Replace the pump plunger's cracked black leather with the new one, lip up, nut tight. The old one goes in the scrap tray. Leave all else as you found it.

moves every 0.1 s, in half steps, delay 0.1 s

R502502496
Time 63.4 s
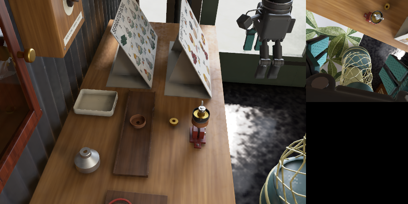C543 R567612407500600500501500600112e653514473

B505500500
R498502498 B519500500
B534500500
B543500500
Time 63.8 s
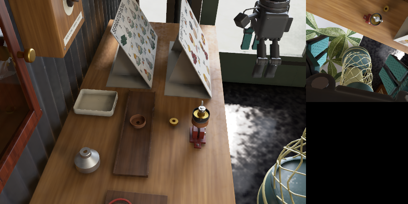C543 R560612407499600500501500600112e645514474

B543500500
B536500500
B521500499
hold
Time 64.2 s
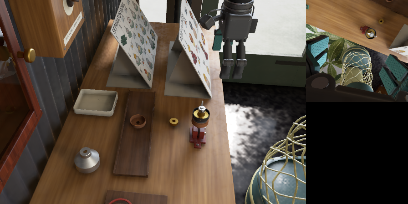C543 R544613408500600500501500600112e631514474

hold
hold
hold
hold
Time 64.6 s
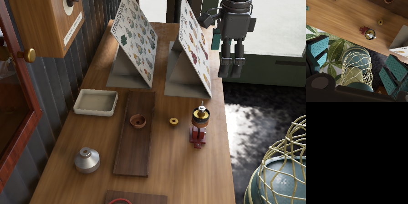C543 R544612408500600500501500600112e630514474

hold
hold
hold
R500506498500502500497
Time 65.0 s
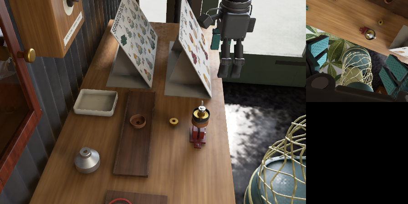C543 R545612408500600500501500600112e631514474

R500516504500518500500e495490558
R498528510500536500491e493490556
R492548522500558500500e493492550
R492562528500576500493e504492530
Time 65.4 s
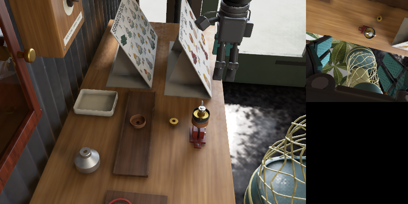C543 R544618411500600500527500596103e628515475

R492570530500586500500e518492504
R492570532500592500493e520492490
R492570534500592500500e506494506
R492572534500590500494e484498530
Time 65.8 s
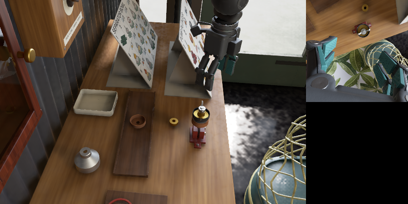C543 R543633418500600500581500559089e630516467

R490570532500586500500e467502556
R492566530502582500497e459502566
R494556524502568500500e469500556
R496540516500550500500e479498552
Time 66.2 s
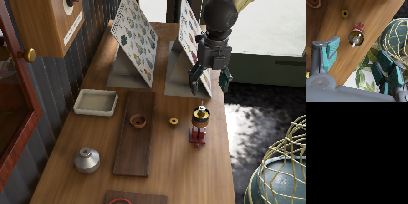C543 R541647425500600500600500503080e622519471

R500522506500526500500e487494550
Re497490546
hold
hold
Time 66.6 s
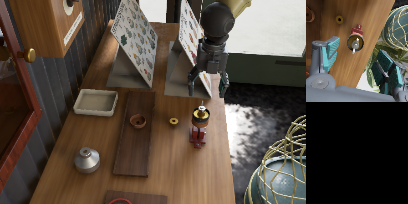C543 R541650426500600500600500491080e621520472

hold
R498502500
R496502498500502500500
R496504498
hold
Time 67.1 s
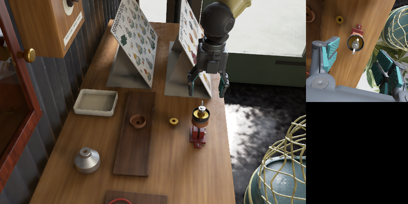C543 R541650426500600499600500491080e620520472

hold
hold
R498520496502500500475
R498538492502500500460
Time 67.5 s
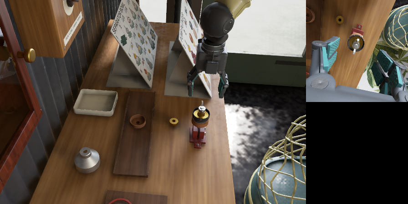C543 R541651426500600500600500491080e620521471

R496550492502502500460e476506526
R496550494500502502461e468508540
R498544496e470506544
R498536498e473504550
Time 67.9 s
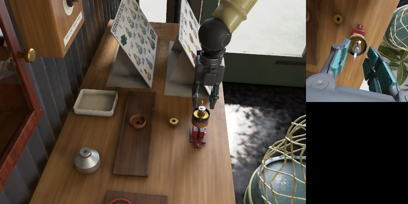C543 R540662425500600500599500490030e614525469

R500520498e483498550
hold
hold
R498500498500500500470
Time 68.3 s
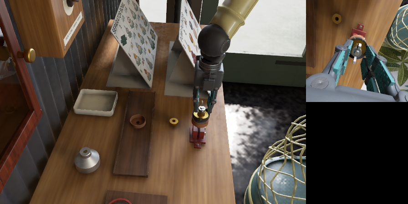C543 R540664425500600500599500490030e612526471

hold
R498502498
hold
hold
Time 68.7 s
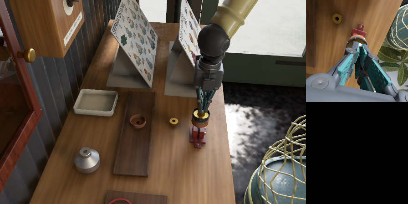C543 R540664425500600500599500490004e612526471

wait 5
R500500496
hold
hold
R502500496500458500500
R502500496500414500500
R502500496500396498500e453508619
R502500496500400498514
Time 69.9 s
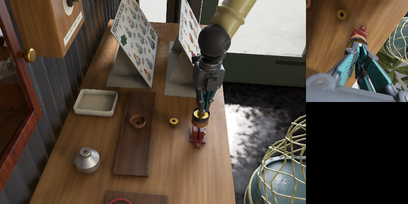C543 R540664425499600500596501530004e606528480

R502500496500436498512
Re487500564
R498502496500496500500
R496500498
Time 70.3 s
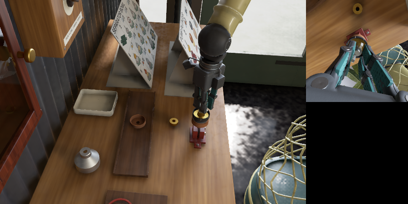C543 R541664424500600500578500563018e601530487

R494486506
R492472514
R500478538
R507496560e517480590
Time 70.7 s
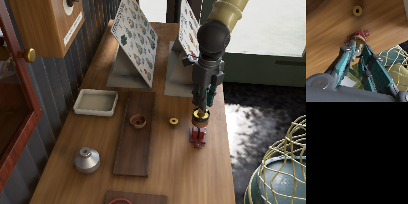C543 R539660427500600500578500563018e604528491

R505520554e503492580
R496536532e491504558
R494530510
hold
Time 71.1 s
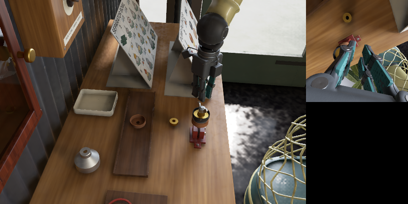C543 R540664437500600500578500563018e602528496

R500500500
hold
hold
hold
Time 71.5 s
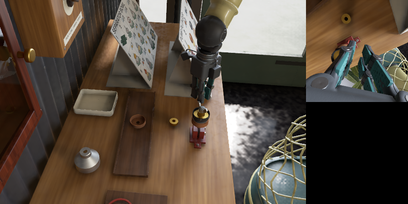C543 R540665437500600500578500563018e602528496

hold
R498502498
hold
hold
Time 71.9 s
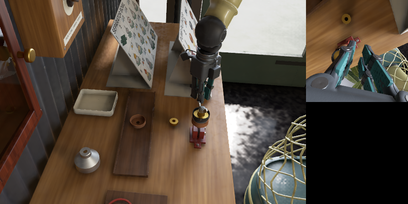C543 R540665437500600500578500563018e602528496

hold
R472504480500490500482
R446506459500478500500
R443508443502472500500
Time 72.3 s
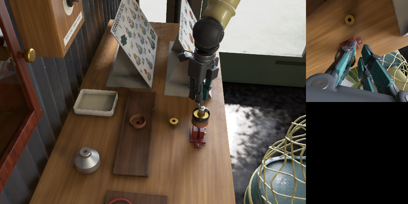C543 R535665433500600500572500569000e598532494

R461506436500472500500e466530518
R507502432500474500500e486512520
R547500437500474502500e508490516
R575502445500474502500e522476520
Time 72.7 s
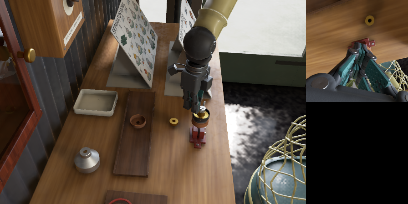C543 R534665420500600501557499582000e594537489

R582502461500472500500
R568500501500472500500
R552500539498474500500
R531500564498474498500
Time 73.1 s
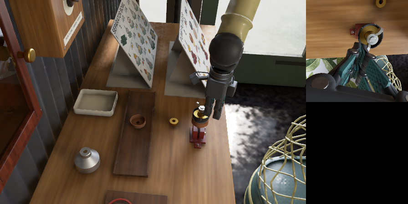C543 R549665419499600500539500592000e599532491

R509500570500474498500e503492620
R465502556502474498500e485512612
R430502537502474500500e469530594
R408502517502474500500
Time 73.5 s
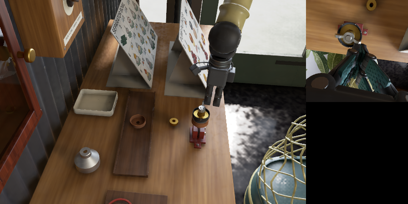C543 R544665431500600500520500598000e595535505

R408502501500474500500
R436504469500472500500
R467502442500472502500e474530512
R495502426502474502500e484518502
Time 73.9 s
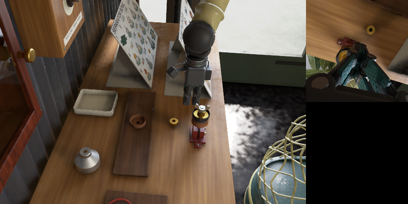C543 R530665426500600500499500600000e586544504

R517502428500474502500
R550502457500474500500
R580500489500474500500
R590500515500474500500e533464574
